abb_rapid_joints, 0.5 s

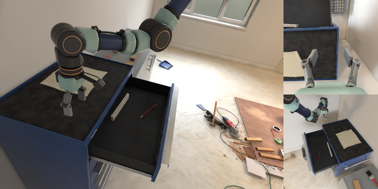R joints -50 30 69 0 -99 50, 332 396 1113, 0 0 -100, 0 100 0, 74. Torso joints 580. Camera 60 784 1532, 10 -79 -61, -96 -24 15
MoveAbsJ [-50.0,30.3,68.6,0.0,-98.8,50.0], vmax, fine, tool0;
g_MoveTo 74.0;
Set_torso [580.0];

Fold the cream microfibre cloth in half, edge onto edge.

MoveAbsJ [-36.7,22.7,84.0,-0.1,-106.8,36.7], vmax, fine, tool0;
g_MoveTo 27.9;
